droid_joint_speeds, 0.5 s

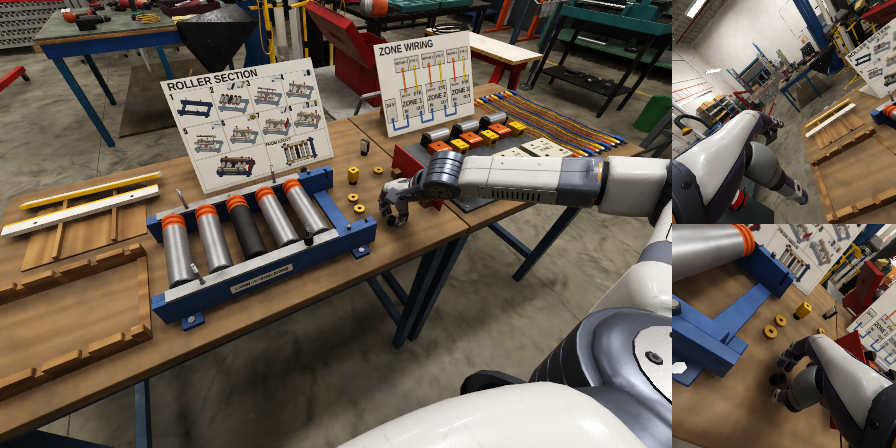R joints 84 80 -103 110 54 -43 47, 521 -402 26, 0 0 -100, 100 -1 0, 32, tips 15 23 124, 23 70 126, 6 70 125, -10 41 66, -21 39 59. L joints 98 98 -59 129 80 -68 35, 441 395 375, 42 0 -91, -91 0 -42, 96, tips 15 12 123, 21 -106 124, 4 -106 125, -13 -107 122, -28 -104 102. Torso joints 685. Base. Camera 122 -37 547, 61 -31 -72, -45 -89 0

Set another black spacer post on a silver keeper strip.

[0.04, -0.01, -0.07, -0.01, -0.02, 0.03, 0.02, 0.68, 0.000, 0.005, 0.000, 0.000, -0.005, 0.000, 0.000, -0.006, -0.001, 0.000, 0.000, 0.000, 0.000, 0.000, 0.000, 0.00, 0.01, -0.01, 0.01, -0.01, 0.01, 0.00, 0.00, 0.000, 0.000, 0.000, 0.000, 0.000, 0.000, 0.000, 0.000, 0.000, 0.000, 0.000, 0.000, 0.000, 0.000, 0.000, 0.004, 0.000, 0.000, 0.000]
